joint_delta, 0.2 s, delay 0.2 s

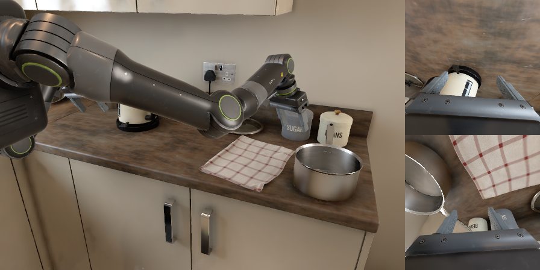R joints 41 47 57 28 -85 15, 637 -609 129, 29 -27 -92, 52 85 -9, 70. L joints 24 -12 116 -2 -111 4, 536 108 118, 43 -20 -88, 9 98 -18, 110. Torso joints 818. Camera -306 -691 500, 84 35 -41, 39 -92 0

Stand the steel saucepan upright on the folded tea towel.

R411600580662417354500 L501502499502501501500
